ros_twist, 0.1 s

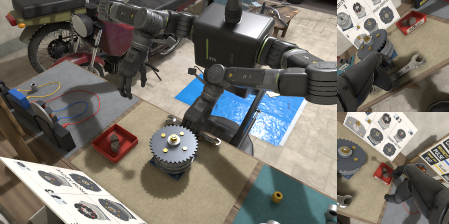R 521 -124 182, 0 0 -100, 100 -1 0, 59, tips 15 10 124, 24 83 125, 6 84 125, -10 40 66, -21 39 59. L 439 55 30, 0 -11 -99, -100 5 -1, 41, tips 15 -19 124, 21 -75 126, 4 -74 125, -13 -75 121, -27 -77 110. Base. Camera 976 347 713, -57 -42 -70, -59 81 0

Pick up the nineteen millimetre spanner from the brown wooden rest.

right_twist: {linear: {x: 0.000, y: 0.000, z: 0.000}, angular: {x: 0.00, y: 0.00, z: 0.00}}
right_gripper: {position: 0.059}
right_thumb: {thumb_x: 0.000, thumb_y: 0.000, thumb_z: 0.000}
right_index: {index_x: 0.000, index_y: 0.000, index_z: 0.000}
right_middle: {middle_x: 0.000, middle_y: 0.000, middle_z: 0.000}
right_ring: {ring_x: 0.000, ring_y: 0.000, ring_z: 0.000}
right_little: {little_x: 0.000, little_y: 0.000, little_z: 0.000}
left_twist: {linear: {x: -0.005, y: -0.001, z: 0.000}, angular: {x: 0.00, y: 0.00, z: 0.00}}
left_gripper: {position: 0.037}
left_thumb: {thumb_x: 0.001, thumb_y: -0.017, thumb_z: 0.000}
left_index: {index_x: 0.000, index_y: 0.040, index_z: 0.000}
left_middle: {middle_x: 0.000, middle_y: 0.031, middle_z: -0.003}
left_ring: {ring_x: 0.000, ring_y: 0.026, ring_z: 0.001}
left_little: {little_x: -0.001, little_y: 0.012, little_z: 0.000}
cmd_vel: {linear: {x: 0.000, y: 0.000}, angular: {z: 0.00}}
